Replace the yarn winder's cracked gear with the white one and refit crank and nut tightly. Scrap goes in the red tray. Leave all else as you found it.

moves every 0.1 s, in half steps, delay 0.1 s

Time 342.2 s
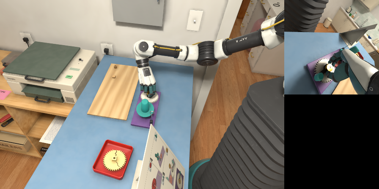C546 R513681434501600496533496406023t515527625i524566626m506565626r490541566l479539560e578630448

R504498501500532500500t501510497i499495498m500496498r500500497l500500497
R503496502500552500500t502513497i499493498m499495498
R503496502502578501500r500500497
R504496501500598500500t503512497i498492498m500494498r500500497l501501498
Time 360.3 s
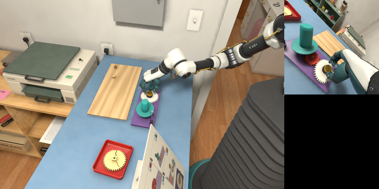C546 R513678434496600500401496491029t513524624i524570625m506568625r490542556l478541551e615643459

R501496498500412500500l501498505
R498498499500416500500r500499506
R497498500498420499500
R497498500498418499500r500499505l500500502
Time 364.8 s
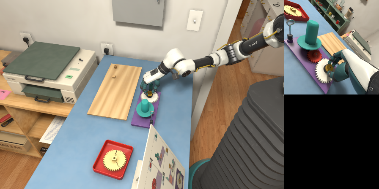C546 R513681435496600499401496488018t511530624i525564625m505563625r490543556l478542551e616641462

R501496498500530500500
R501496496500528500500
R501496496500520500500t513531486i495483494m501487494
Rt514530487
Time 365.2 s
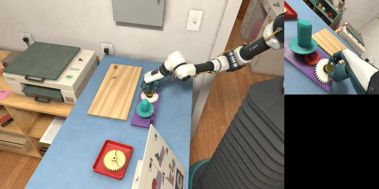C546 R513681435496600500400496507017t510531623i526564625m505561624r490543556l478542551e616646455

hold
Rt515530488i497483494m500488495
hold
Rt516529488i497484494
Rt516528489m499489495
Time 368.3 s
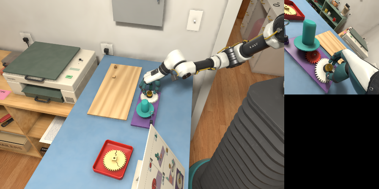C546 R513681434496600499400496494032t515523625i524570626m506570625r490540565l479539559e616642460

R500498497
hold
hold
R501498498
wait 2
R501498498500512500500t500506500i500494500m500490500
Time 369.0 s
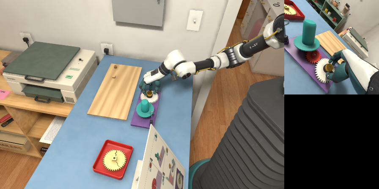C546 R513681434496600499400496494032t515523625i524570626m506570625r490541566l478539560e616642460

R500498497500522500500
R501498496500528500500t500506500i500494500m500495500
R501498496501530498500i500500499
R502498497501530498500t502513496i499493498m500494497r500500499l501500499
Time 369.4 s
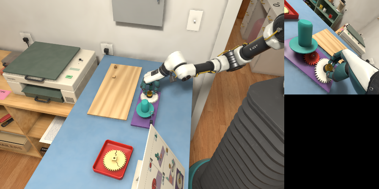C546 R513681434496600500400496506023t514527625i524566626m506563626r490541566l478539560e616645455

R502498497500530500500t504525491i498487496m500487494r500500497l501500497
R501496498500530500500t506533486i497481494m499482492
R500496497500528500500r500500497
R500496497500520500500t508531487r500500497l501501497
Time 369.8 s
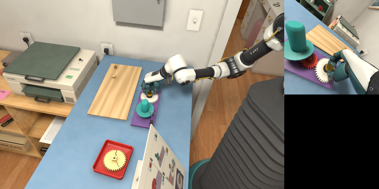C546 R514681434496600500404496526018t512531624i525565625m506563625r490541563l479539557e616650447

Rt510531487i496482494
Rr500500497
Rt512531487i496483494m501485493r500500497l500500498
Rt512529488i496484494m501486494l500500498
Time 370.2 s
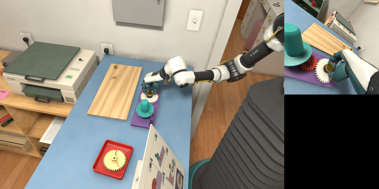C546 R513681434496600501406496534017t510531624i525564625m505561625r491540560l480540554e615651444

Rt512527489m500487494r499501498
Rt512526490i497485495r499501498l500501499
Rt512525491m500488495l500501499
Rr500501499
R501494496t512526490l500501499
Rt512525491r500501499
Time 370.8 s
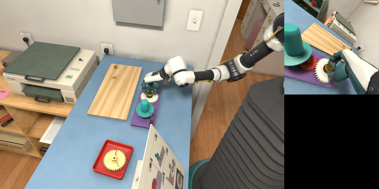C546 R513681434496600501406496534018t511530624i525565625m506561625r490541557l479541552e615651444

hold
hold
R499494494500510500500
R499494494500520500500t512524491i496486495m499489495r500501500
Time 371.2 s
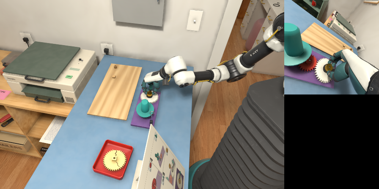C546 R513681435496600501406496535018t512530624i525565626m507562625r490542556l478542551e615651444

R499494494500528500500
R499494494500526500500t513524491
R499494494499518502500t513526490i497485495m499489495
Rt513527490i497484495m499489495
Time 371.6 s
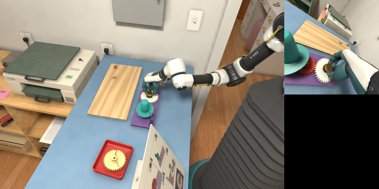C546 R514681435497600502413497549018t512530624i524565625m506561625r490543556l478542551e613653438

Rt513528489
Ri497483494
Rt514527489
hold
Rm501492496
R497494493500504500500
R497494493500510500500
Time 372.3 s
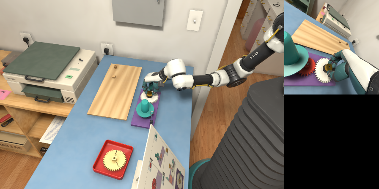C546 R514681435497600502414496551017t513530624i524565626m505560624r490543556l478542551e613653437

R497494493500516500500t514526490i497483494
R497494493499518502500
R497494493499514502500
hold
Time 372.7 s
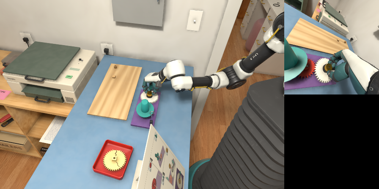C546 R514681435497600502418496558017t512530624i525565626m506560624r490543556l478542551e612654434

R497496493500504500500t515525490i496484494m499491496
hold
Rt515524491m499492497
Rt515526489i498482494
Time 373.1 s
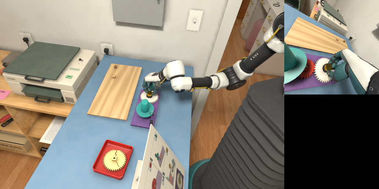C546 R514681435497600502420496560016t513531624i523566625m506558624r490543556l478542551e612654433

Rt515528488
R494494491499498502500t511521492i498486495m500496498
R494492491499486502500t504507499i499495499m500499500
R494490491499470502500t500498500i499501500m500502500
R493484493499436502500t500496500i499503500m500504500
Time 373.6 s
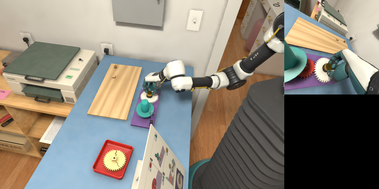C546 R514681435497600502418496558016t514531624i523567626m505557623r490543556l478542551e612654434

R495480494499408502500t500495500i499504500m500506500
R498490496500412500500t501493500i500506500m501511501r500499502l500500503
R501508498500434500500t501495500i501501500m501510501r500498506l500499503
R501510498497464500500t501498500m501507501r500499504l501498506
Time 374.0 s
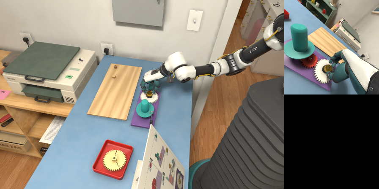C546 R513679434496600501401496510027t514525624i522571626m505564624r490543557l478542551e615646454

R501504498l500499503
R501500498500496500500r500498503l500500503
Rr500498504l500500502
R501498498500500500500
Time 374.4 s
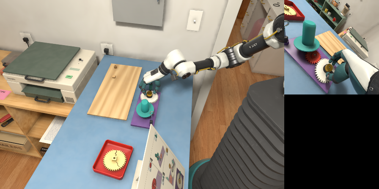C546 R513681434496600499400496493033t515523624i523571626m506571625r490541561l478540556e616642460

Rr500500502
R501498498500502500500t500505500i500494499m500495500r500501502l501499502
R501498498500512500500t500510500m500490500
R500498497500522500500i500494500m500493501
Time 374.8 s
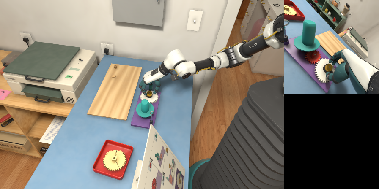C546 R513681434496600499400496494031t515524624i523569626m506570625r490540565l478540559e616642460

R501498496500528500500t500503500i500501500m500495500
R501498496500530500500t501505498i500497499m500498498
R501498498501530498500t504518494i499491497m500492496r500500497l500500498
R501498498501530498500t506530488i498484495m499486493
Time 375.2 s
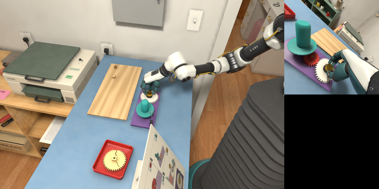C546 R513681434496600500401496511023t513528624i524567625m506564626r490540566l479539560e616647453

R501496496500530500500t506531487i497484495m499485493r500500497l501500497
R501496496500530500500t507531487i497483494r500500497l501500497
R500496497500520500500m500486494r500500497
Rt510530488r500500497l500500497
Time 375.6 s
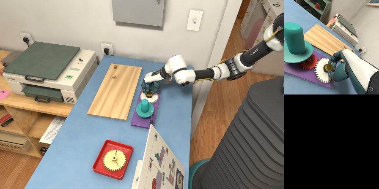C546 R514681434496600500405496531018t510532623i524566625m505563624r490540563l479539557e615651445

Rt512530488r500500497
hold
Rt512530487r500501497l500501498
hold
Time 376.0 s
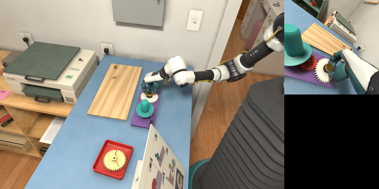C546 R513681434496600500406496534017t510532623i525565625m506563625r491540559l479539554e615651444

Rt513531487i496483495
R500496497500506500500r499501499l500501499
R500496497500516500500
R500496497500522500500t514531487i496483494r499501499l500501499
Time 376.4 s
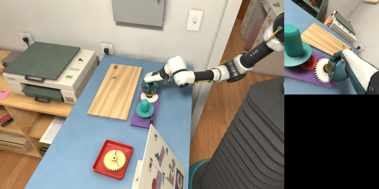C546 R513681434496600501407496536018t510531623i525565625m506562625r490541557l479541552e615651444

R501496496500526500500
R499496494500520500500
R497496493500512500500t515530487m500489495r500502499l500501499
hold
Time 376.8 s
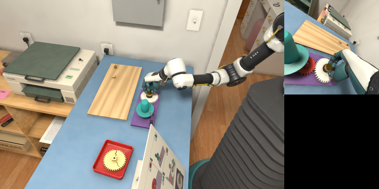C546 R514681435497600501413497549016t510532623i524566625m506560624r490542556l478541551e613653438

Rt516529488
hold
Rt516528488m499490495
Ri498483494m499491496
R497496493500502500500t516527488i498484494
R497496493500508500500i497483494
R497496493500514500500
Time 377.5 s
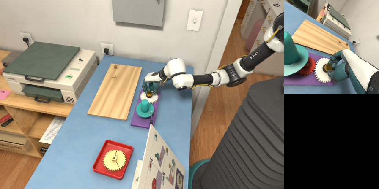C546 R514681435497600502414496550016t512532623i525566625m505559624r490543555l478542550e613653438

R496496492499516502500
R496496492499516502500t515529487i497481493
Rt515530487
R494496491500506500500
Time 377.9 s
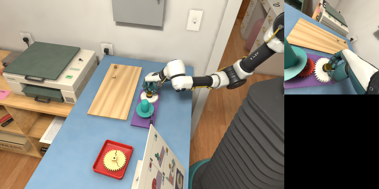C546 R514681435497600502419496558014t513532623i523566625m505557623r490543555l478542550e612654434

hold
Rt515528487i497480492m500496498
hold
Rt516527488i496480493m500497499
hold
R494494491499492502500t509514495i498490497m500498499
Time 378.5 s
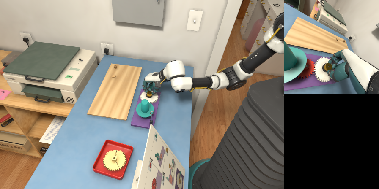C546 R514681435497600503420496560014t513533623i525566625m505557623r490543555l478542550e612654433

R493494493499480502500t499500500i501500500m500499500
R493488493499452502500t500498500i502502500m500502500
R495482494499420502500t500496500i501504500m500505500
R495484494499408502500t502493500i501506500m500511501r500499502l500499501
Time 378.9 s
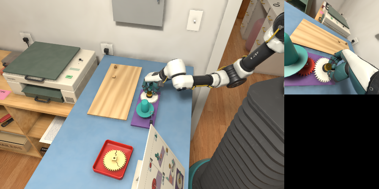C546 R514681435497600502412496548017t512530624i524568625m505557623r490543555l478542550e614653439

R499502494500422500500t503492500i500504500m501512501r500496504l501497503
R501512498498448499500t502495501i499499500m501508502r500499505l500498504
R503508500498474499500r500499503l501498506
R501500498r500500506
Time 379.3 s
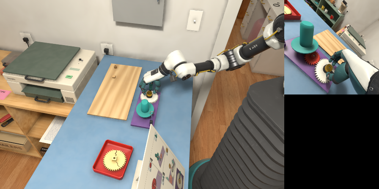C546 R513681434496600500400496497034t514523624i524573625m506570624r490541559l478540553e616643458

Rt501501500l501500504
Rr500499505
Rr500500502l500500502
hold
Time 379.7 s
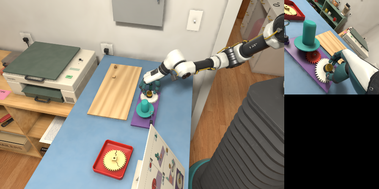C546 R513681434496600499400496493032t515523624i524570625m506570625r490540565l479539558e616642460

R500500500
hold
hold
hold
R501498498500512500500t500510500i500495500m500495500
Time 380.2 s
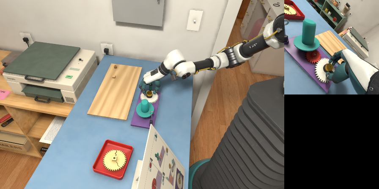C546 R513681435496600499400496494032t515523624i524570625m506570625r490540566l478539560e616642460

R501498498500522500500
R501496496500530500500t500504500i500495500m500495500
R501496496500530500500t500498500i500501500m500495500
R500498497502530501500t501500500i500498500m500498500
